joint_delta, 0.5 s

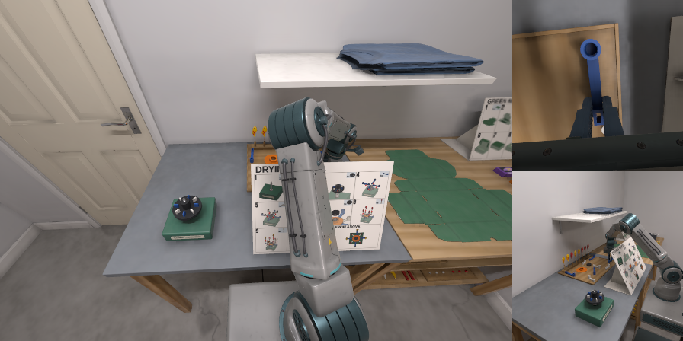R joints -17 41 -54 100 37 59 41, 542 -184 50, 0 -1 -100, -100 3 0, 12. Torso joints 460. Base. Camera 6 146 615, 72 -4 -69, -5 -100 0

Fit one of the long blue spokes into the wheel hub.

R393470467522480517585495 T501 B500500500
